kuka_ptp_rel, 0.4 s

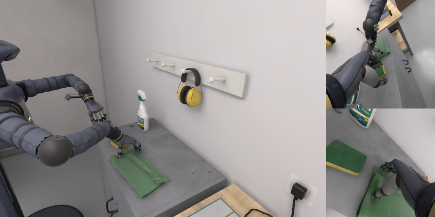R joints 86 63 -102 112 51 -52 58, 546 -268 18, -1 0 -100, 99 11 -1, 86, tips 14 -3 125, 21 97 126, 4 99 125, -12 98 122, -28 99 105. L joints 89 28 -87 114 79 -48 14, 431 -75 138, 4 -14 -99, -25 96 -14, 40, tips 15 -19 124, 21 -74 125, 4 -74 126, -12 -75 122, -28 -77 109. Torso joints 710. Camera 278 -1098 645, 47 79 -39, 86 -51 0

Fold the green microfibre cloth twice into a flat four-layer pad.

R: PTP_REL {A1 -0.13, A2 0.69, A3 0.06, A4 1.10, A5 -0.49, A6 -0.32, A7 0.42}
R: GRIP(96.0)
R: SET_thumb({thumb_x 0.6, thumb_y -4.0, thumb_z -0.8})
R: SET_index({index_x 0.1, index_y 0.5, index_z -0.3})
R: SET_middle({middle_x -0.1, middle_y -0.1, middle_z 0.0})
R: SET_ring({ring_x 0.0, ring_y 1.2, ring_z 0.1})
L: PTP_REL {A1 -0.01, A2 0.06, A3 0.01, A4 0.07, A5 -0.02, A6 0.01, A7 0.01}
L: GRIP(40.0)
